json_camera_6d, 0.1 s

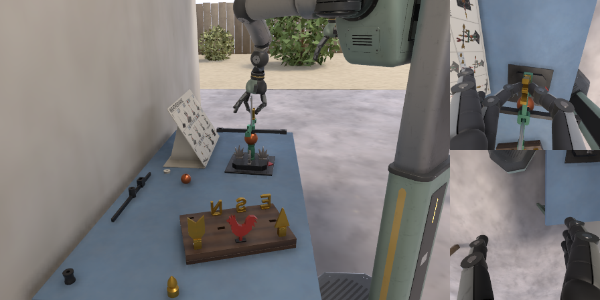R 492 -431 1561, 2 93 36, -99 -3 15, 126, tips 0 -75 145, 23 74 147, 0 74 147, -23 74 147. L 129 -176 1522, -7 89 45, 98 14 -13, 4, tips 0 13 144, 23 -89 140, 0 -9 146, -23 -79 145. Base. Camera 609, -2 -93 -36
{"right": {"position": [0.492, -0.431, 1.561], "rotation": [-0.156, 0.362, -0.919, -0.987, -0.034, 0.154], "gripper": 0.126, "thumb": [0.000, -0.075, 0.145], "index": [0.023, 0.074, 0.147], "middle": [0.000, 0.074, 0.147], "ring": [-0.023, 0.074, 0.147]}, "left": {"position": [0.129, -0.176, 1.522], "rotation": [0.181, -0.429, 0.885, 0.981, 0.144, -0.131], "gripper": 0.004, "thumb": [0.000, 0.013, 0.144], "index": [0.023, -0.089, 0.140], "middle": [0.000, -0.009, 0.146], "ring": [-0.023, -0.079, 0.145]}, "base": [0.000, 0.000, 0.000]}

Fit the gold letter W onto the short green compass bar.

{"right": {"position": [0.492, -0.431, 1.561], "rotation": [-0.156, 0.363, -0.919, -0.987, -0.033, 0.155], "gripper": 0.126, "thumb": [0.000, -0.075, 0.145], "index": [0.023, 0.074, 0.147], "middle": [0.000, 0.074, 0.147], "ring": [-0.023, 0.074, 0.147]}, "left": {"position": [0.129, -0.173, 1.523], "rotation": [0.181, -0.429, 0.885, 0.981, 0.144, -0.130], "gripper": 0.000, "thumb": [0.000, -0.002, 0.137], "index": [0.023, -0.089, 0.140], "middle": [0.000, 0.015, 0.134], "ring": [-0.023, -0.079, 0.145]}, "base": [0.000, 0.000, 0.000]}
